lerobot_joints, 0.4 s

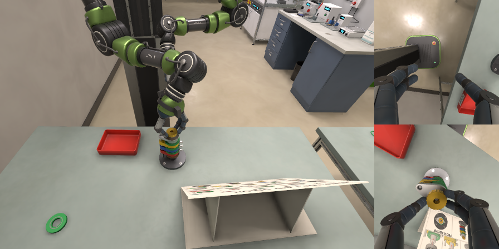R joints -41 20 76 -39 -107 -79, 489 50 1018, 0 0 -100, -38 93 0, 31, tips 0 -26 145, 12 23 146, -12 22 146. L joints -77 -41 132 -38 -79 -107, 182 92 1022, 0 0 -100, 99 -12 0, 72, tips 0 45 146, 12 -44 147, -12 -44 147. Torso joints 842. Base. Camera 919 -17 1482, -68 19 -70, 24 97 4
{"right_j1.pos": -41.3, "right_j2.pos": 19.7, "right_j3.pos": 76.5, "right_j4.pos": -39.2, "right_j5.pos": -106.8, "right_j6.pos": -79.1, "right_grip.pos": 25, "right_thumb_x.pos": 0.0, "right_thumb_y.pos": -25.9, "right_thumb_z.pos": 144.5, "right_index_x.pos": 11.5, "right_index_y.pos": 22.6, "right_index_z.pos": 146.2, "right_middle_x.pos": -11.5, "right_middle_y.pos": 22.5, "right_middle_z.pos": 146.4, "left_j1.pos": -77.0, "left_j2.pos": -40.9, "left_j3.pos": 132.2, "left_j4.pos": -38.4, "left_j5.pos": -78.6, "left_j6.pos": -106.5, "left_grip.pos": 57, "left_thumb_x.pos": 0.0, "left_thumb_y.pos": 45.3, "left_thumb_z.pos": 145.5, "left_index_x.pos": 11.5, "left_index_y.pos": -44.0, "left_index_z.pos": 146.7, "left_middle_x.pos": -11.5, "left_middle_y.pos": -44.0, "left_middle_z.pos": 146.7, "t1.pos": 841.7, "forward.pos": 0.0, "left.pos": 0.0, "turn_left.pos": 0.0}

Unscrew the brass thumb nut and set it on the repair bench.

{"right_j1.pos": -39.8, "right_j2.pos": 8.7, "right_j3.pos": 91.8, "right_j4.pos": -29.6, "right_j5.pos": -73.5, "right_j6.pos": -130.6, "right_grip.pos": 13, "right_thumb_x.pos": 0.0, "right_thumb_y.pos": -8.3, "right_thumb_z.pos": 139.0, "right_index_x.pos": 11.5, "right_index_y.pos": 9.1, "right_index_z.pos": 142.2, "right_middle_x.pos": -11.5, "right_middle_y.pos": 9.5, "right_middle_z.pos": 142.4, "left_j1.pos": -77.0, "left_j2.pos": -40.9, "left_j3.pos": 132.2, "left_j4.pos": -38.4, "left_j5.pos": -78.5, "left_j6.pos": -106.4, "left_grip.pos": 58, "left_thumb_x.pos": 0.0, "left_thumb_y.pos": 45.3, "left_thumb_z.pos": 145.5, "left_index_x.pos": 11.5, "left_index_y.pos": -44.4, "left_index_z.pos": 146.7, "left_middle_x.pos": -11.5, "left_middle_y.pos": -44.4, "left_middle_z.pos": 146.7, "t1.pos": 841.8, "forward.pos": -0.1, "left.pos": 0.2, "turn_left.pos": 0.0}
